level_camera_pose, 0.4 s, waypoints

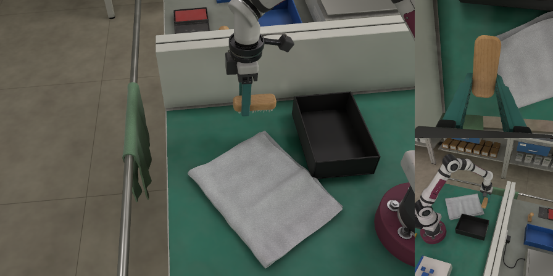R 51 673 717, -1 100 1, 7 1 -100, 35. Camera 782, -3 74 67, 100 5 0
R513668429499600501507501400035

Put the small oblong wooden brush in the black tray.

R552667423500600500507500400025
